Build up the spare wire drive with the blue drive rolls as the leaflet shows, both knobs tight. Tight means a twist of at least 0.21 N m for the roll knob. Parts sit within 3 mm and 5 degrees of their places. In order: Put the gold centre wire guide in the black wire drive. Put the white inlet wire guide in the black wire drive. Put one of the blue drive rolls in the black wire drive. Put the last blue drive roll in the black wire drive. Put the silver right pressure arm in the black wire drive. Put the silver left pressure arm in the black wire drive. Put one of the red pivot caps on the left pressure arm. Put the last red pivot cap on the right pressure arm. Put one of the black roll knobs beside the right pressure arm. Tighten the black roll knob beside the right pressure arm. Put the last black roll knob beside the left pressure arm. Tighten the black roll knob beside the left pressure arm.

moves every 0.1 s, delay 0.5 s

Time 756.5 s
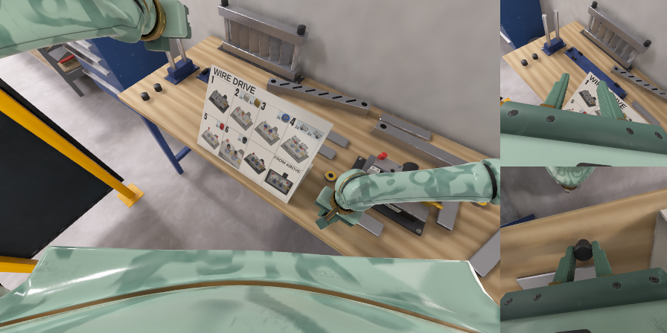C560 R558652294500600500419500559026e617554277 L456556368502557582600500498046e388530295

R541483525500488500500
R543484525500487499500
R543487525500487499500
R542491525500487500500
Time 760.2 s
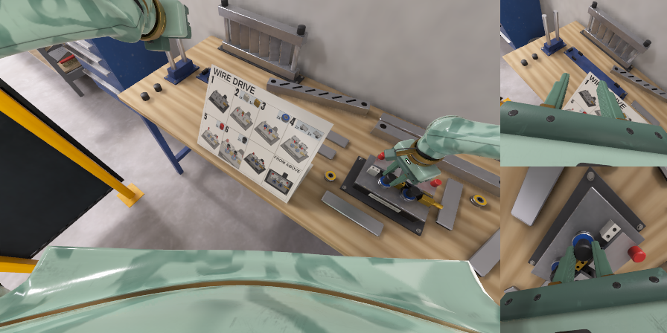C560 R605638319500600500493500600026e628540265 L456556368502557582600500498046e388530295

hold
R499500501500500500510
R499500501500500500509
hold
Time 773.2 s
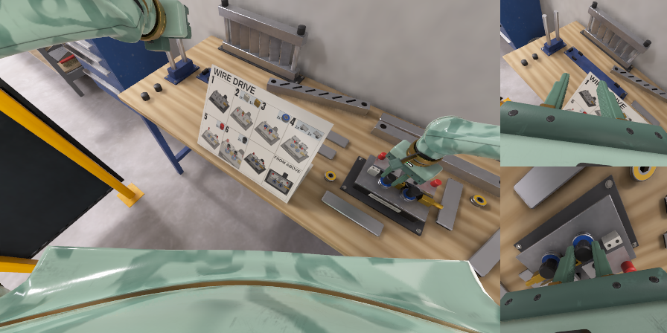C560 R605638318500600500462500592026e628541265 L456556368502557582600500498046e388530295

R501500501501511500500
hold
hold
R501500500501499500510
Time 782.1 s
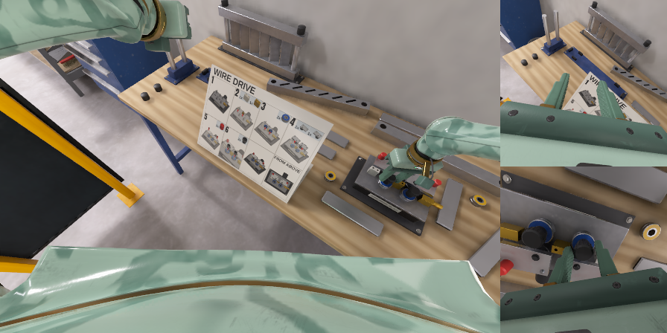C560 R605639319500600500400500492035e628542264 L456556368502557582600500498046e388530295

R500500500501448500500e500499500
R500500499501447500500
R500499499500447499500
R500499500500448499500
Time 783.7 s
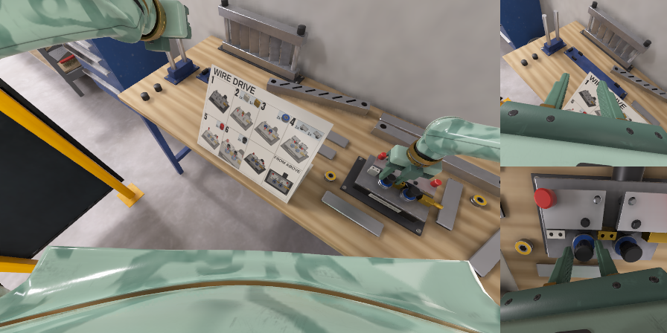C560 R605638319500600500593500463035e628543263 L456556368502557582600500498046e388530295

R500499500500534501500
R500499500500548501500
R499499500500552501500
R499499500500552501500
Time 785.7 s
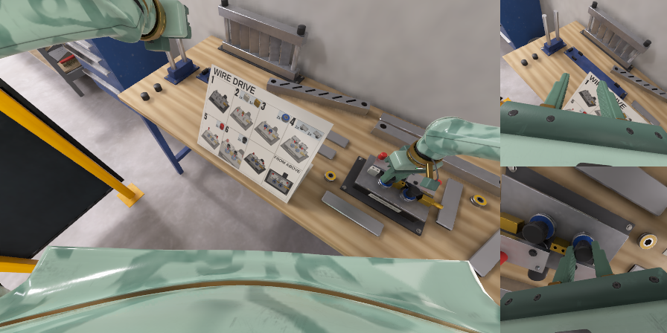C560 R605639318499600500402499518026e628542264 L456556368502557582600500498046e388530295

R501499501500553500500e499496503
R501499501500553500500
R501499501500553500500
R501499501500541500500
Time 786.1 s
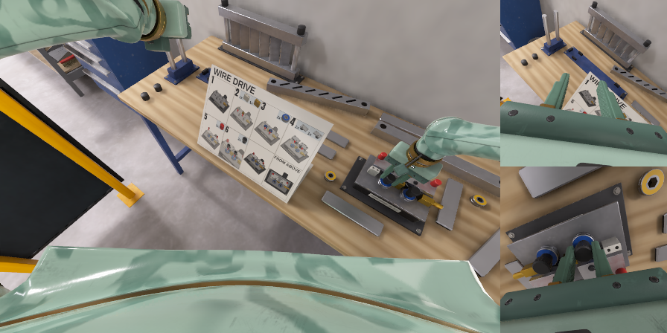C560 R605639318499600500444500583026e628541265 L456556368502557582600500498046e388530295

R501499501500519500500
R501499500500505500500
hold
hold
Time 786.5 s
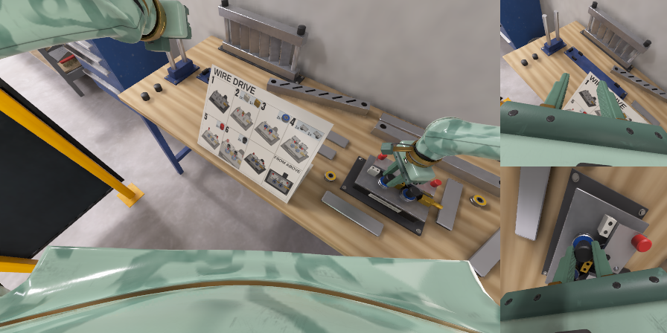C560 R605639319499600500521500598026e628541265 L456556368502557582600500498046e388530295

R501499500500500500510
R501499500500500500509
hold
R500500500500499500500
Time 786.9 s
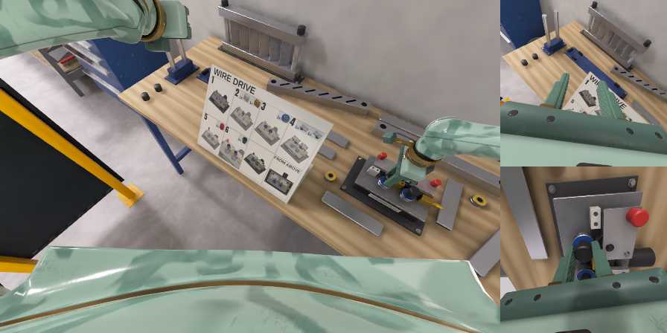C560 R605639319499600500547500588026e628541265 L456556368502557582600500498046e388530295

R499500500500487500500
R499500499500467500500
R500500499500453500500
R500500499500448500500e500498501
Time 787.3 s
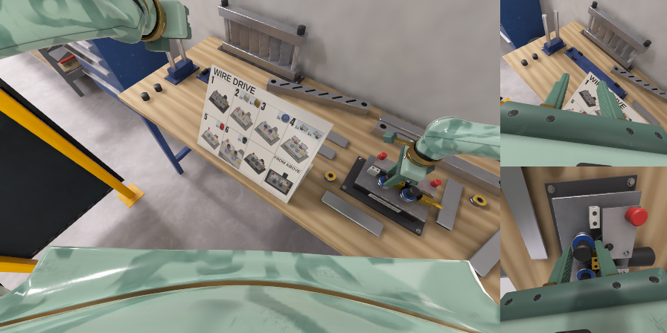C560 R605639319500600500547500588035e628541265 L456556368502557582600500498046e388530295

R500499500500448500500
R500499500500448500500
R500500499500448500500
R500500499500448500500
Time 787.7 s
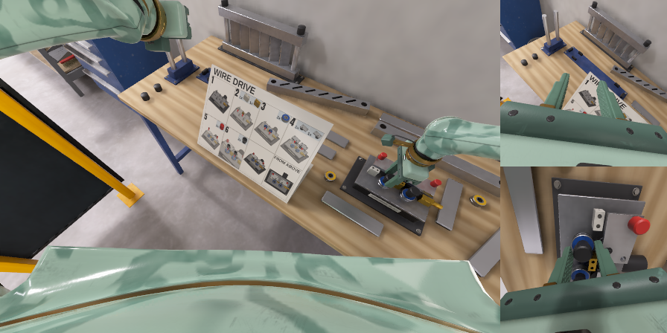C560 R605639319500600500515500599035e628541265 L456556368502557582600500498046e388530295

R500499500500448500500
R500499500500449500500
R500500500500448500500
R500500499501448500500e500499500
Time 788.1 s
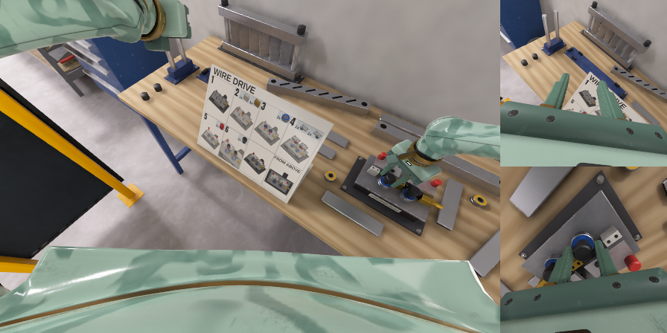C560 R605639319499600500440499580035e628541265 L456556368502557582600500498046e388530295

R500500499501448500500
R500499500500448499500
R500500500500448499500
R500500500500448500500
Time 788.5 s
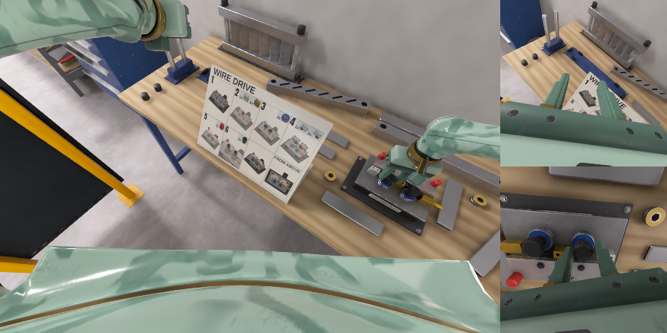C560 R605639319499600500401499514035e628542264 L456556368502557582600500498046e388530295

R500500499500448500500
R500499500500448500500e500499500
R500499499500448500500
R500499500500448500500
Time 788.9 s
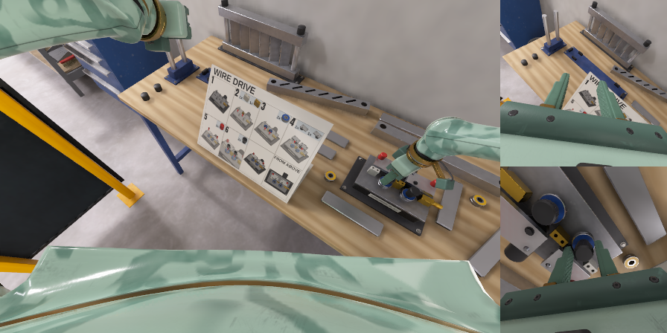C560 R605639319500600500421500439035e628543264 L456556368502557582600500498046e388530295

R500500499500448500500
R500500499501448500500
R500499500501448500500e500499501
R500500500500448500500
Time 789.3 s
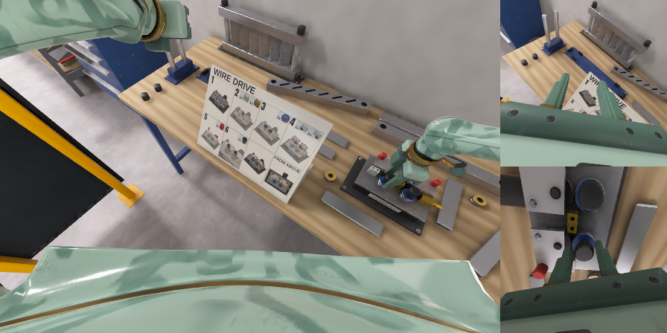C560 R605639319499600500488500401035e628543264 L456556368502557582600500498046e388530295

R500500500500448500500
R500500499500448500500
R500499499501460500500
R500499500501481500500
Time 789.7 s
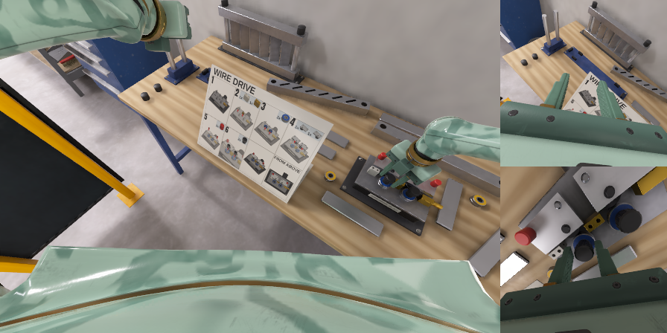C560 R605639319499600500562500422035e628544263 L456556368502557582600500498046e388530295

hold
hold
R500500499500500500495
hold
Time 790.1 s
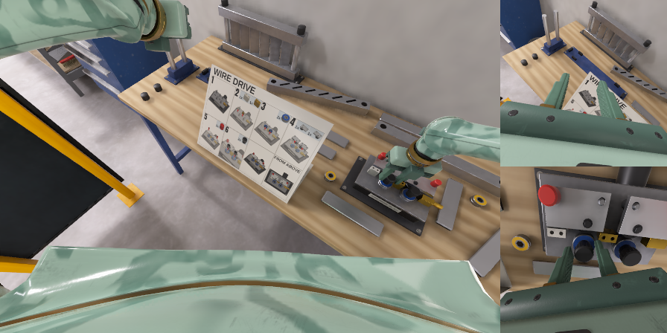C560 R605639319500600500599500488035e628544263 L456556368502557582600500498046e388530295

R500499500500500500495
hold
R500499500500500500495
hold
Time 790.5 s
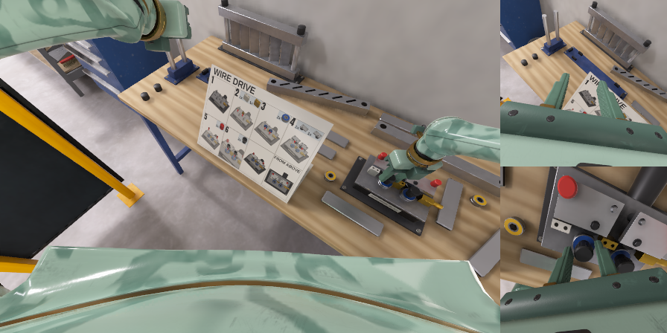C560 R605639319500600500600500497035e628544263 L456556368502557582600500498046e388530295

R500499500500513500495
R500499500500535500500
R500499500500549500500e499497504
R500499500500553500500
R500499500500554500500
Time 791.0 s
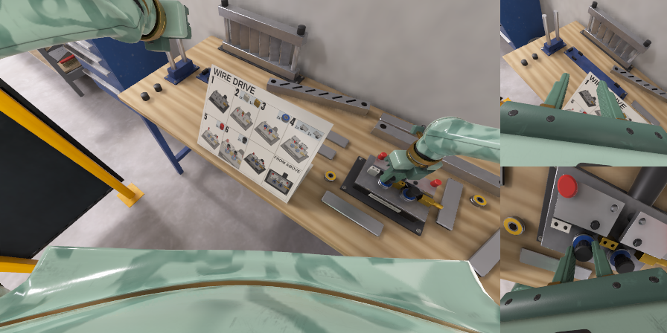C560 R605639319499600500600501497027e628544263 L456556368502557582600500498046e388530295

R500499500500555500500
R500499500500554500500
R500499500500554501500
R500499500500555501500e499497504
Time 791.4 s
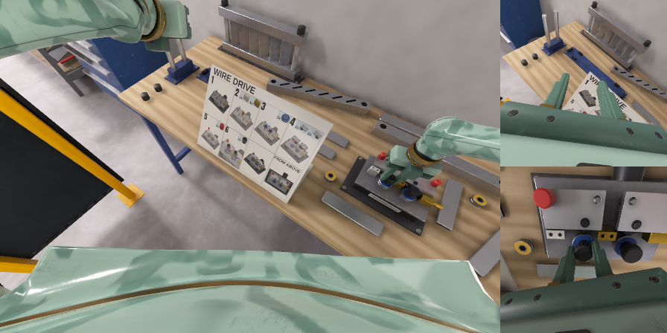C560 R605639319500600500584500446027e628543263 L456556368502557582600500498046e388530295

R500499500500555500500
R500499501500554500500
R500499501500554500500
R500499501500554500500
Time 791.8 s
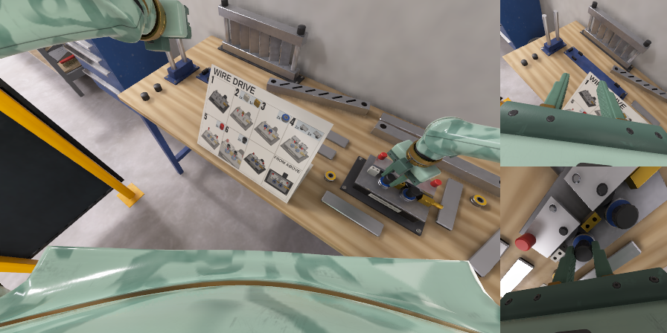C560 R605639319500600500517500401027e628543263 L456556368502557582600500498046e388530295

R500499501500554501500
R500499501500554501500e500497501
R500499501500555500500
R500499501500555500500
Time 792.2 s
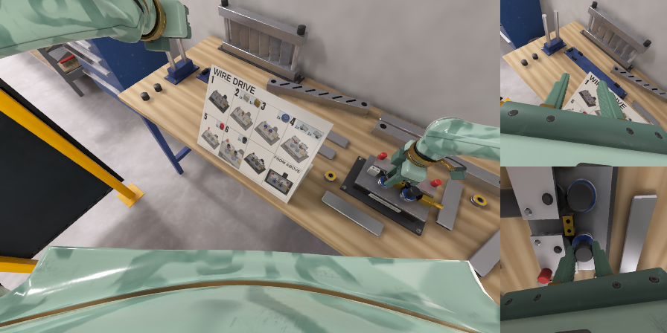C560 R605639319500600500438500421027e628542264 L456556368502557582600500498046e388530295

R500499501500554501500
R500499501500554501500
R500499501500554500500e499496503
R500499501501554500500
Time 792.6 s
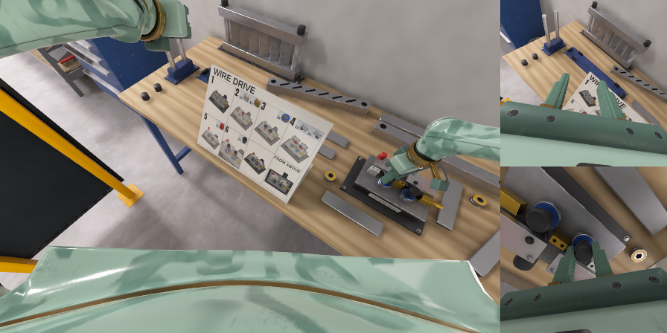C560 R605639319500600500400500492027e628542264 L456556368502557582600500498046e388530295

R500499501501555500500
R500499500500543500500
R499499500500521500500
hold
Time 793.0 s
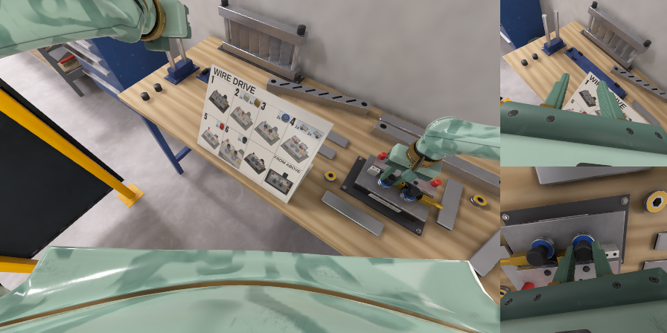C560 R605639319499600500426500568027e628541265 L456556368502557582600500498046e388530295

R499499500500502501500
hold
hold
R499499501500501500514
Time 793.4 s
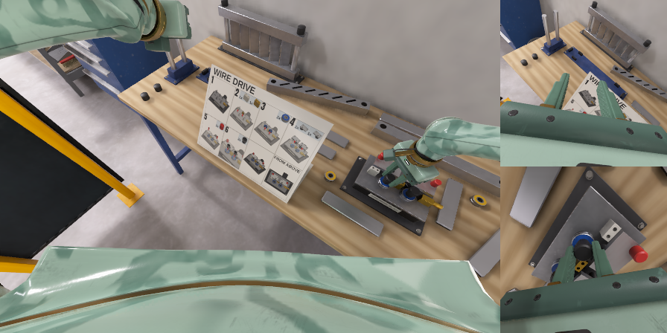C560 R605639319500600500484500599027e628541265 L456556368502557582600500498046e388530295

hold
hold
R500500499500500500500
hold
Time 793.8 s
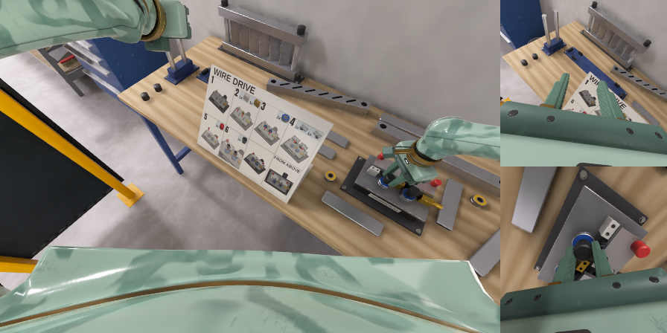C560 R605639319499600500487500599027e628541265 L456556368502557582600500498046e388530295

hold
hold
R499481500 L500500500500500500540
R500463498500499500500 L500500500500500500540
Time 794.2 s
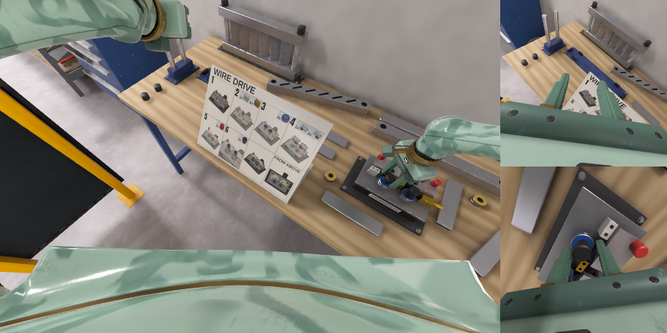C560 R605639319499600500487500599041e628541265 L456556368502557582600500498046e388530295

R505460489500494500500 L500499499500500500540
R510465479500489500540 L500499498500500500524
R513471473500486500540
R513477471500485500540
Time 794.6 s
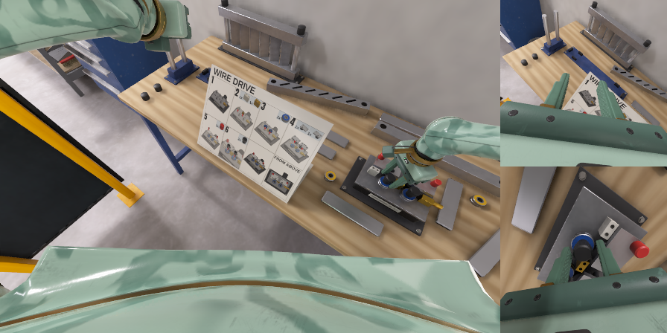C560 R605638319499600500487500599041e629540264 L456556368502557582600500498046e388530295

R513482470499484500536
R514487471499484500500
R513496473499485500500
R510504477499488500500
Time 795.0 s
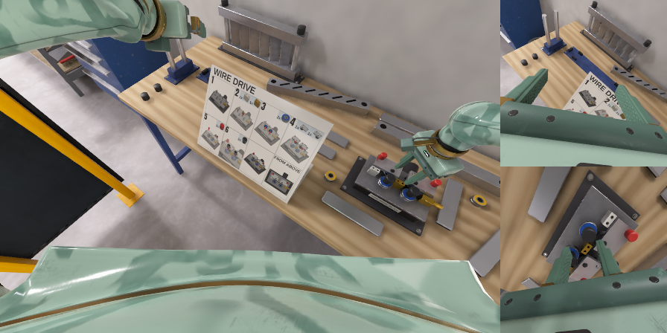C560 R608622313499600501476499597058e634535250 L456556368502557582600500498110e388530295

R506504487499493499500
R502501496
R500500500500500500500
hold
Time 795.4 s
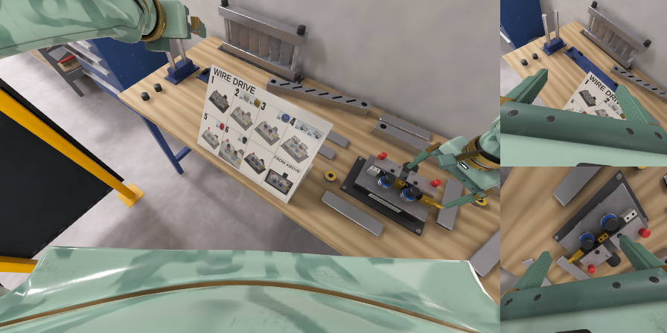C560 R614615301499600501454499589110e636534235 L456556368502557582600500498110e388530295

hold
hold
hold
hold
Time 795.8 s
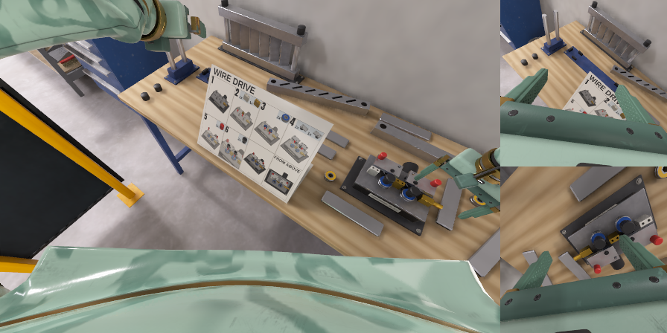C560 R616616296500600500446500584110e636534232 L456556368502557582600500498110e388530295

hold
hold
hold
hold
